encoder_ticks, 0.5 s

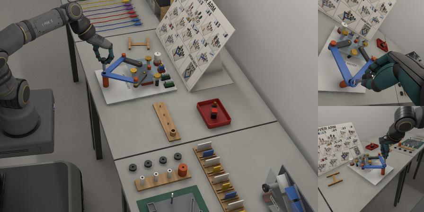R joints -73 -28 -36 119 -50 69 69, 390 76 143, -2 0 -100, 94 -34 -2, 12, tips 13 25 104, 18 50 105, 3 50 106. Torso joints 345. Camera 353 -1159 1134, 14 69 -71, 99 -16 4
1222,1730,1637,3401,1484,2838,2832,12,13,25,104,18,50,105,3,50,106,345

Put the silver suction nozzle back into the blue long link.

1221,1738,1628,3405,1490,2828,2831,0,13,40,99,17,41,102,4,42,103,345
